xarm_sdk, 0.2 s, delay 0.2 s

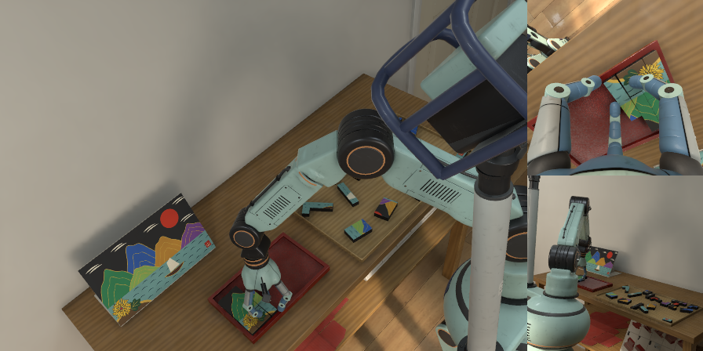R 354 392 40, -20 12 -97, 87 48 -12, 47, tips 0 -31 147, 27 16 146, -28 16 147. Base. Camera -226 748 1221, 56 -40 -73, -69 -71 -13
arm.set_servo_cartesian([354.4, 392.2, 40.3, -173.0, -11.5, 117.4])
arm.set_gripper_position(281)
arm.move_thumb(0.0, -31.4, 146.7)
arm.move_index(27.2, 15.8, 146.3)
arm.move_middle(-27.5, 15.7, 146.5)
base.move(0.0, 0.0, 0.0)

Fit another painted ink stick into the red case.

arm.set_servo_cartesian([354.6, 391.6, 47.6, -173.2, -11.6, 117.4])
arm.set_gripper_position(284)
arm.move_thumb(0.0, -31.9, 147.1)
arm.move_index(27.8, 16.1, 147.0)
arm.move_middle(-27.7, 15.9, 146.7)
base.move(0.1, 0.1, 0.0)
